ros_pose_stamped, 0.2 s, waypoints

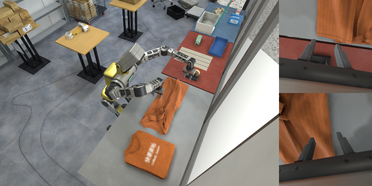R 363 43 76, 0 0 -100, -100 0 0, 54. L 560 348 126, 5 0 -100, -98 17 -5, 48. Base. Camera 622 -901 1391, -26 55 -80, 90 43 1
right_pose: {position: {x: 0.3631, y: 0.0430, z: 0.0763}, orientation: {x: 0.706, y: -0.708, z: -0.001, w: 0.001}}
right_gripper: {position: 0.0537}
left_pose: {position: {x: 0.5597, y: 0.3485, z: 0.1265}, orientation: {x: -0.644, y: 0.764, z: -0.017, w: 0.019}}
left_gripper: {position: 0.0481}
base: {forward: 0.0000, left: 0.0000, turn_left: 0.000}

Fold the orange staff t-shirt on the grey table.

right_pose: {position: {x: 0.3677, y: 0.0563, z: 0.0763}, orientation: {x: 0.706, y: -0.708, z: -0.001, w: 0.001}}
right_gripper: {position: 0.0487}
left_pose: {position: {x: 0.5596, y: 0.3487, z: 0.1264}, orientation: {x: -0.644, y: 0.765, z: -0.013, w: 0.013}}
base: {forward: -0.0002, left: 0.0000, turn_left: 0.000}
